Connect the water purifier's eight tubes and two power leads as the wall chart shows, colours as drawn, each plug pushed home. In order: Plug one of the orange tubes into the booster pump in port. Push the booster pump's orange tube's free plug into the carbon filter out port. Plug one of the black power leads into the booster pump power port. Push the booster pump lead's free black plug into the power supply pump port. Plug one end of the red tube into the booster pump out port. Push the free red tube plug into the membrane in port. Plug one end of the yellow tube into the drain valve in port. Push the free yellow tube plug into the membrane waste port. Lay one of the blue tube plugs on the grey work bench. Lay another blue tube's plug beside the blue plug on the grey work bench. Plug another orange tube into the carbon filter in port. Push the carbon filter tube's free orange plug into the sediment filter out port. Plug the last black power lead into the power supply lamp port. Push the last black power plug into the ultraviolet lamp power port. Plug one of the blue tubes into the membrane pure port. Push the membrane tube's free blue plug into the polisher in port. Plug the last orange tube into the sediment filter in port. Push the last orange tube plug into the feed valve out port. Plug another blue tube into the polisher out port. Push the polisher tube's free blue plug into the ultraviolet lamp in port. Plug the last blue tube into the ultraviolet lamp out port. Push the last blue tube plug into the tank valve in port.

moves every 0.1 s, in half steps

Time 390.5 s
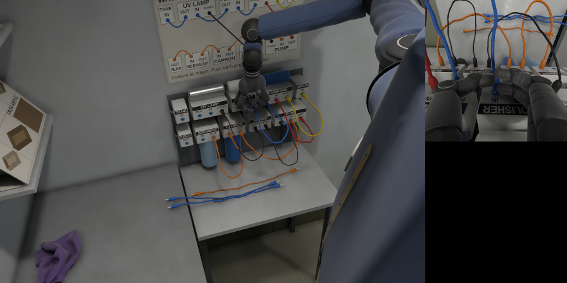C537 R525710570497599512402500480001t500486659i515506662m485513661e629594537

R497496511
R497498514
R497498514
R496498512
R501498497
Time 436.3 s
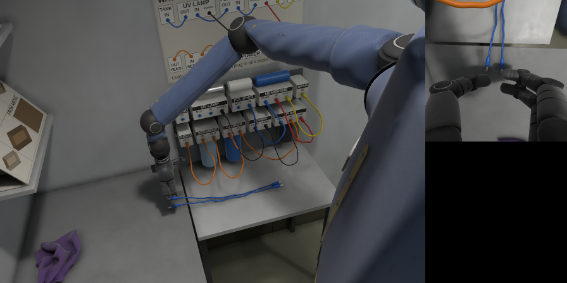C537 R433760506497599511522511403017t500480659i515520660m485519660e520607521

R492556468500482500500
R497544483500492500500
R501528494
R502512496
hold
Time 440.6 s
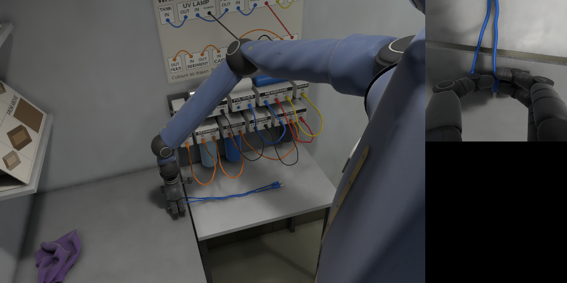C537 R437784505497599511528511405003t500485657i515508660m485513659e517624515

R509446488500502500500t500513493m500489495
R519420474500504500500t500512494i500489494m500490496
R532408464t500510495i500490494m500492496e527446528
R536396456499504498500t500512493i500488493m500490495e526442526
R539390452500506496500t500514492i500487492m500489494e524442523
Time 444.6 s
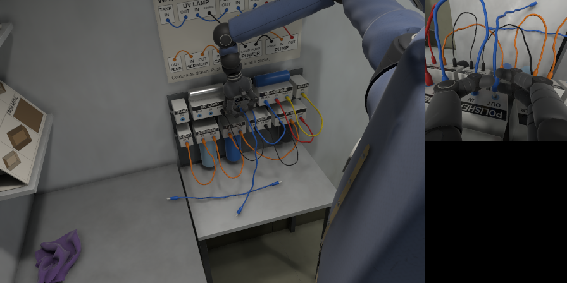C537 R515708562514599510405516475001t500486658i515508662m485513660e602582541

hold
hold
hold
hold
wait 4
R501496497498502501500
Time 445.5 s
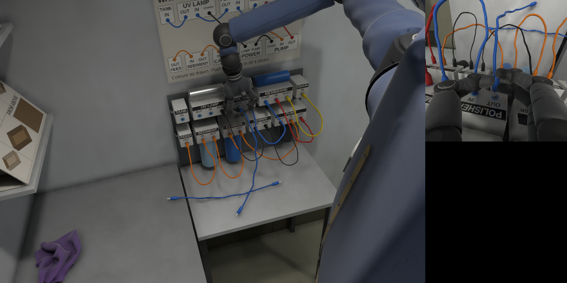C537 R515708562514599510405516475002t500486659i515508662m485513660e602582541

hold
R502496496500500500500
hold
hold
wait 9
R499498498
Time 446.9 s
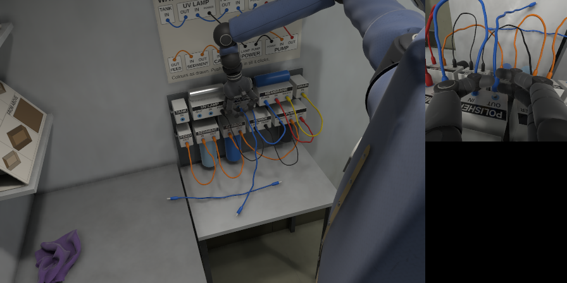C537 R515708562514599509404515475002t500486659i515508662m485513660e602582541

R498500501500502500500
R497500502497502499500
R496500505497502499500
R496498505
R499498503
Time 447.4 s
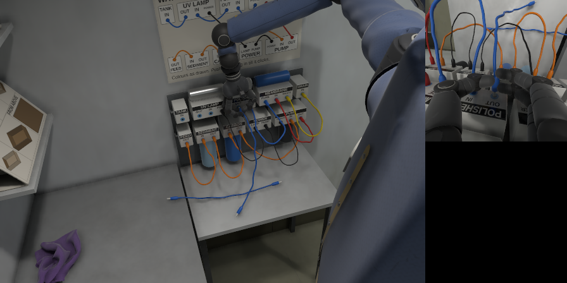C537 R514709564514599508404516476002t500486659i515508662m485513660e600582541

R501500502
R501502502
R501500502
R501498502
R499496503
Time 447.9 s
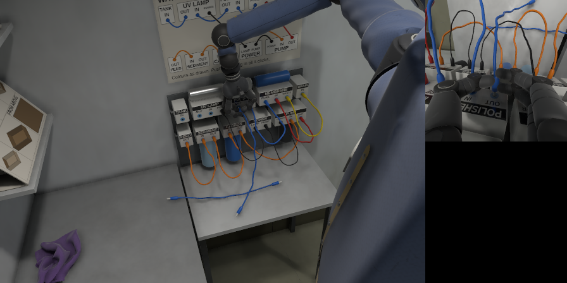C537 R513710565514599508404515476002t500486659i515508662m485513660e600582541

R499496503
R500496504
R500498507t500512493i500487492m500490495
R498498508t500514492i500486492m500488494
R498496508t500515491i500485491e488494500
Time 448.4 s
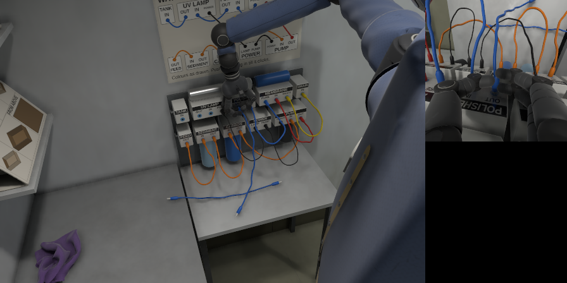C537 R513710567514599508404515476002t500486659i515508662m485513660e599582541

R499496510m500487493
R497496511
R497498514
R497498514
R501496497
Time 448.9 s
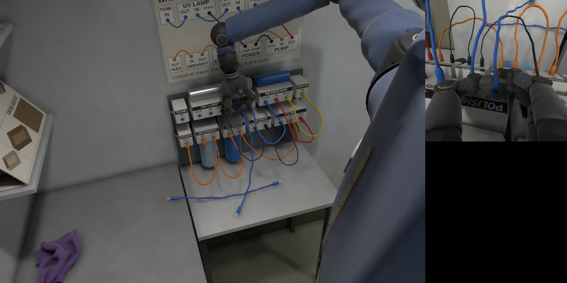C537 R513710569514599508404516476001t500486659i515507662m485513660e597581541

R501498497
hold
hold
hold
hold
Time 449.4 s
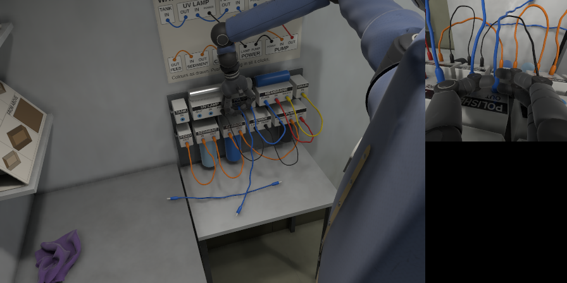C537 R513710569514599508404515476001t500486659i515507662m485513660e598581541

R501496497
hold
hold
hold
hold
hold
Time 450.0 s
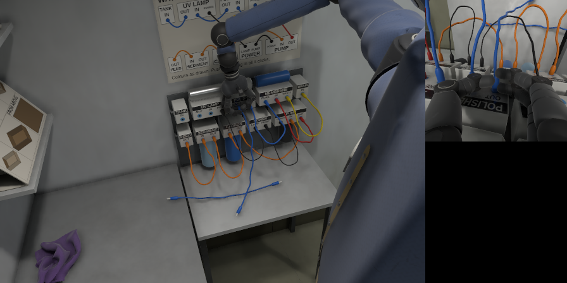C537 R513710568514599508404515476001t500486659i515507662m485513660e598581541

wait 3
Rt500514491i500487491m500488494
Rt500508494i500495494m500494496
Rt500498499i500507498m500502499
Rt500494500i500510499m500506500
Rt500493501i500511499m500507500
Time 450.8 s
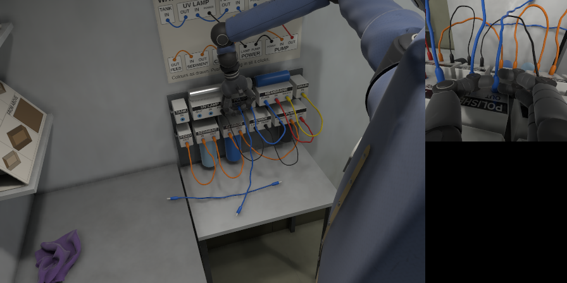C537 R513710569514599508404515476008t500484658i515513660m485515660e598581541

Rt500494501m500506501
Rt500498500i500503499m500503500
Ri500501500
R500488493t500501500i500499500
R499470484
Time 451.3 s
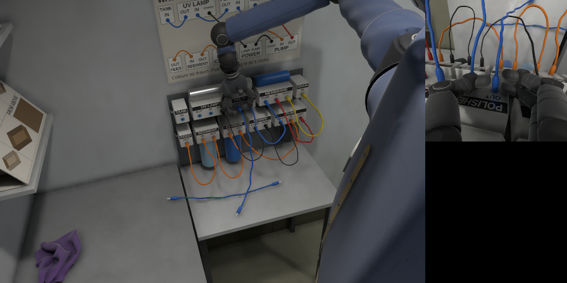C537 R513709568514599508404516476018t500479658i515520660m485520660e598581541

R502464466500496500500m500499500
R513480433499484498500
R522500404500470496500
R527514384499456491500e500502500
R526520375500446488500t500498500i500503500m500502500e484498501
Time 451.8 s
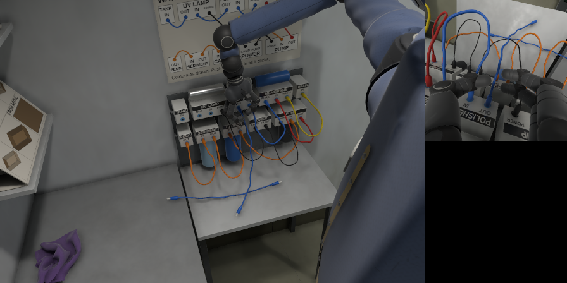C537 R517706549515598511412519456017t500479659i515519660m485519660e603581541

R523524378499442487500e475502501
R519528382498438485500t500498500e459504502
R510532390495438484500e437504501
R496536394494436483500m500501500e407504499
R480542404495436480500e385506496
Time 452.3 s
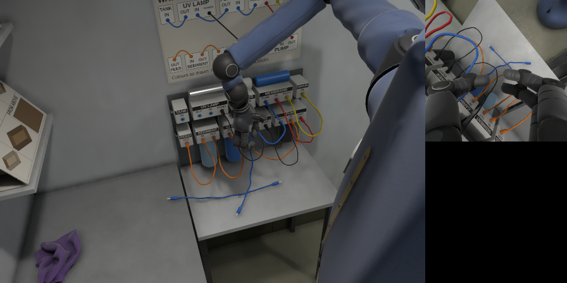C537 R520715518519596520454527415021t500477659i515522660m485521660e587581541

R464544412495438480500e365512487
R453548421495440480500e360518479
R448556431493438478500e356526469
R448564443493440478500
R455578450493440478500
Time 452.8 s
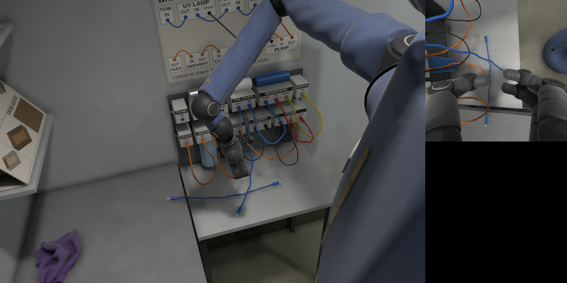C537 R507731499525593529515526405022t500477659i515522660m485522660e546586534

R461590456492440476500
R464600461491442475500e393568449
R466612467492444476500e397574441
R466616472493448478500e410584438
R472606477493456481500e430576445
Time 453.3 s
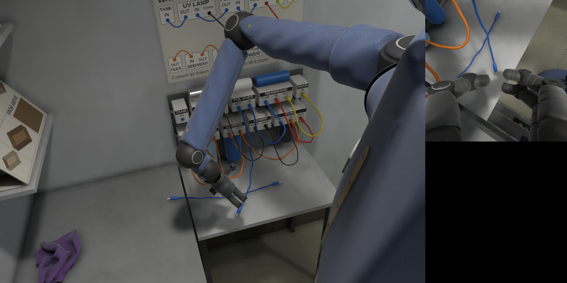C537 R498757490529589536563510423022t500477659i515522660m485522660e515606518

R479588485494468487500
R489576493497478492500
R497562499498488497500
R502548503e520552502
R505530504499498503500e533546512
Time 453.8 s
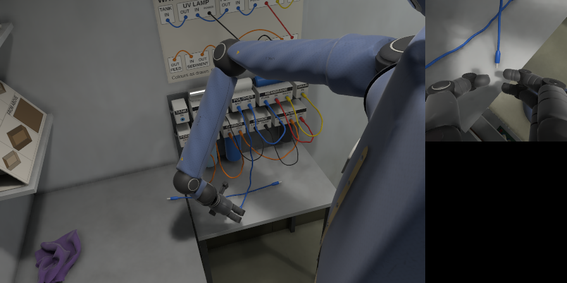C537 R493781489530587539580499440022t500477659i515522660m485522660e508622509

R507512503e522524510
hold
hold
hold
hold
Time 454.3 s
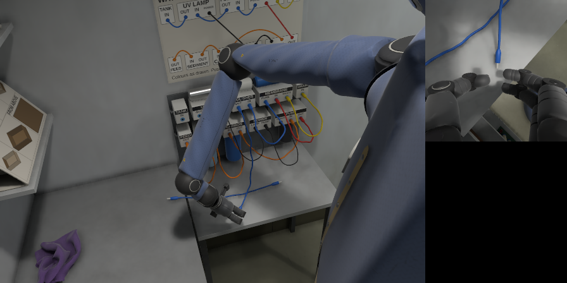C537 R494783489529587539580500440022t500477659i515522660m485522660e510625510

hold
hold
R512500511
R523504526500502500500
R534508535
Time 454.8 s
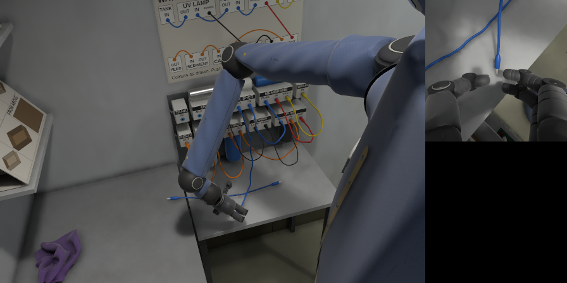C537 R497784493530587539579500439022t500477659i515522660m485522660e513625512

R541510540500504500500e553512533
R537516536e562526532
R531522530e549526521
R519520519500500500500
R510516508
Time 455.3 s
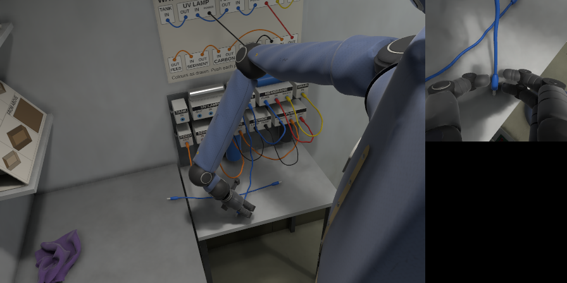C537 R505789502531587538579499438022t500477659i515522660m485522660e524629518

R504508502
hold
hold
Rt500505500i500496500m500496500
Ri500495500m500495500
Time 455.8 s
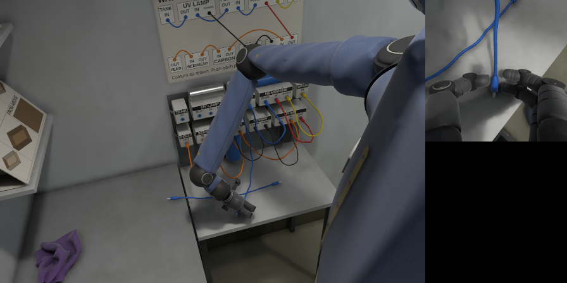C537 R505790502530587538579500438018t500479659i515520660m485520660e525630518

Rt500505500
Rt500503500i500495500m500495500
Rt500503500i500495500m500495500
Rt500503500i500495500m500495500
Rt500498500i500495500m500501500
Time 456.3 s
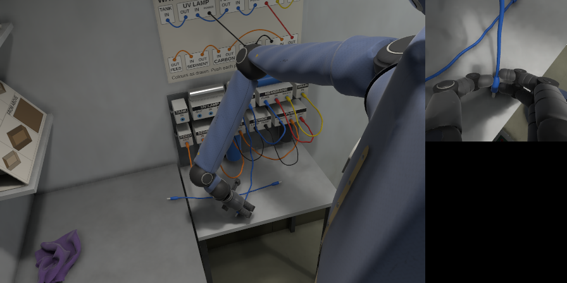C537 R505790502530587538579500438008t500483659i515513660m485515661e525630518

Ri500495500
Ri500495499
Ri500494500
Ri500495500
Ri500495500
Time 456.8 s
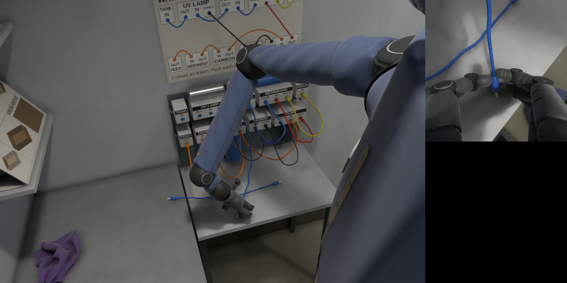C537 R505790502530587538579500438009t500481659i515507661m485517660e525630518

Rt500504498i500498498m500498499
Rt500509496i500495496m500494497
Rt500511494i500493495m500491496
Rt500511494i500492495m500491496
Rt500511495i500491495m500491496
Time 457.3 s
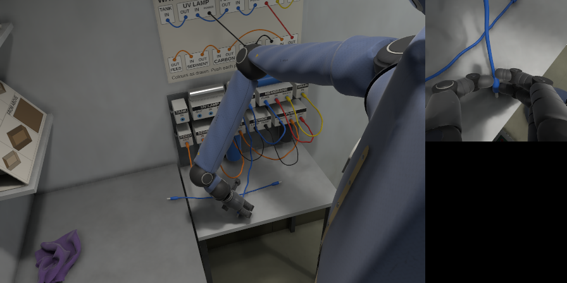C537 R505790502530587538579500438004t500484658i515506660m485515660e525630518

Rm500491496
Rt500511495
Rt500511494i500490494m500490495
hold
Rt500508495i500491495m500491496
R499496498501500502500t500506497i500493496m500493497
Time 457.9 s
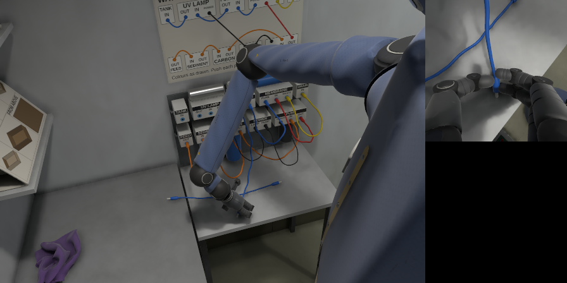C537 R505790502530587538579500438003t500485658i515507661m485515660e525630518

Rt500504498i500495497m500495498
R501498497t500502499i500496498m500496499
Rt500503499
hold
Rt500505498i500494496m500495498
hold
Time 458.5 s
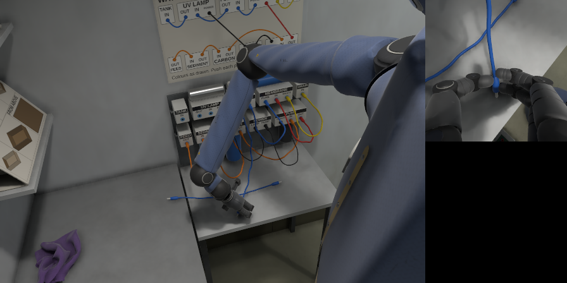C537 R505790502530588538579500438005t500484658i515508662m485515660e525630519

Rt500506498i500493496m500494498
R500486496500502500500t500506497m500494497
R496464490501504502500
R493440488503510505500
R491420489504520510500
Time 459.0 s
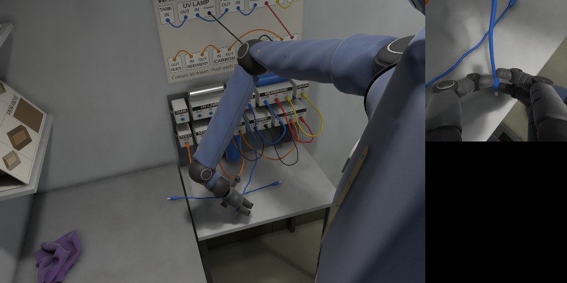C537 R504783501529588538576503435004t500484658i515507662m485515660e527626521

R487410494503528512500e528444530
R486404500504532514500e533442531
R486404508505536516500t500507497i500492495m500494497e543446532
R489408521504542518500e554442534
R486410535507550522500t500508496i500491494m500493496
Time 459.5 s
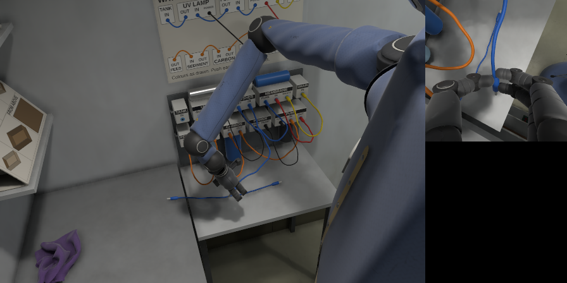C537 R500759503526591532551516415004t500485658i515507662m485514660e538610530

R487412543507556522500
R487418551505560523500t500508496m500492496
R488422557505562523500t500509496i500490494
R488426560505564520500t500509495
R488428560505564520500t500510495i500489494m500491496e565464518
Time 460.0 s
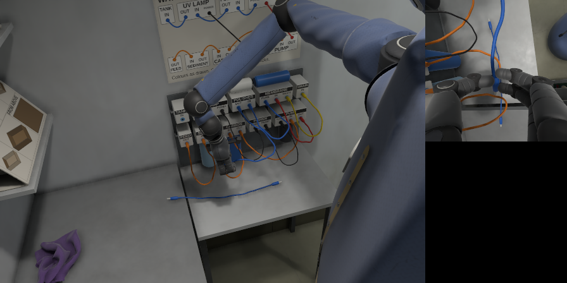C537 R496737517521595523492525404003t500486658i515507661m485514660e559598538

R483428560505564520500i500489493m500491495
R481428561504566518500m500490495
R480430559503568517500t500511494i500488493
R477432561503572517500m500489495
R475436562505574516500t500512493m500489494e525484503
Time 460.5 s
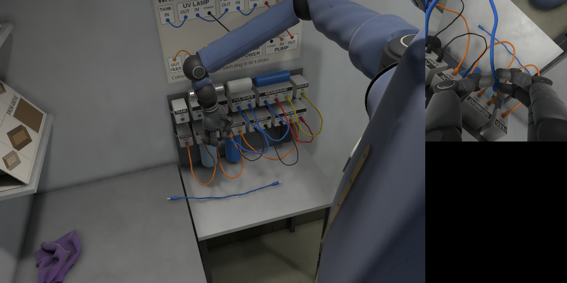C537 R491718534516598514431521430001t500486658i515506661m485514660e573591541

R476438564507574515500i500487492e514480500
R474446564506564510500t500513493m500488494e497476499
R477462561504546507500i500487492m500488493e483466496
R479478553503526505500t500514492i500487492e478464495
R486490542503510501500i500486492m500487493e476480496
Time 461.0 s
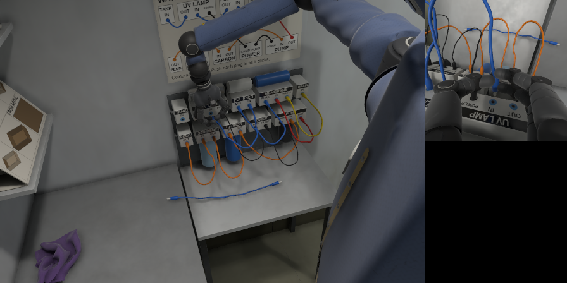C537 R484707552514599510405516474001t500486658i515506661m485513660e573583540

R494498528t500515491e482490497
R501502509
R502498499501500502500i500486491
hold
hold
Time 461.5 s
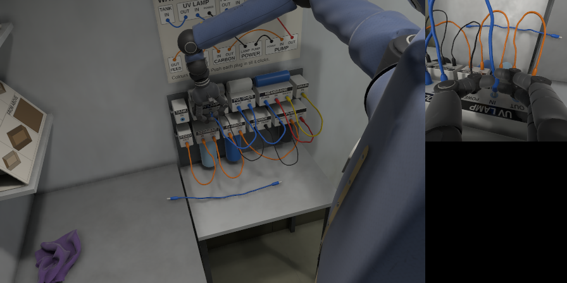C537 R483708556514599510404516476000t500486658i515505661m485513660e571581540

R500496496
hold
hold
hold
hold
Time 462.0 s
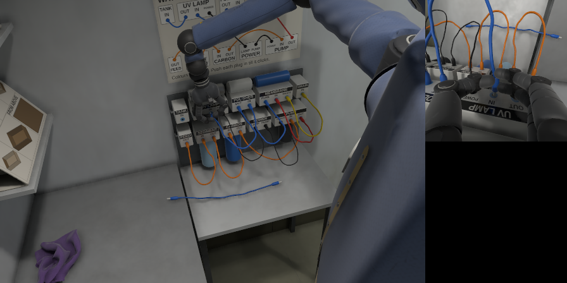C537 R483708556514599510404516476000t500486658i515505661m485513660e571581540

Rt500514492i500487492
hold
hold
Rt500515491i500486491m500487493
hold
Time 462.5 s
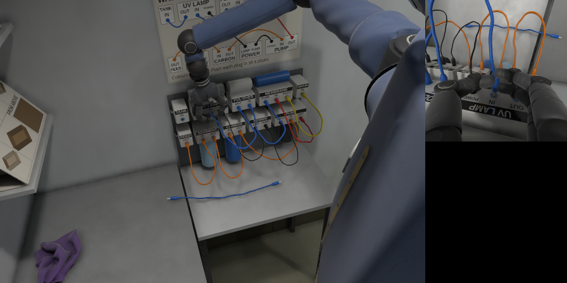C537 R483708556514599510404516476000t500486659i515506662m485513660e571581540

hold
hold
hold
hold
hold
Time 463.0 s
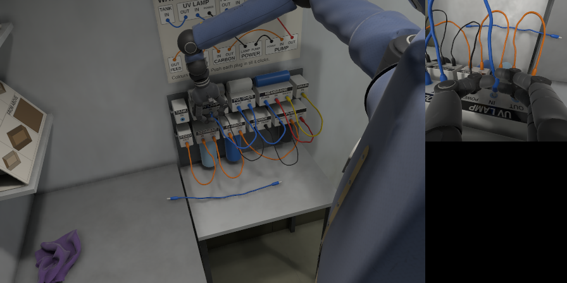C537 R483708556514599510404516476001t500486659i515506662m485513661e571581540

hold
hold
hold
hold
hold
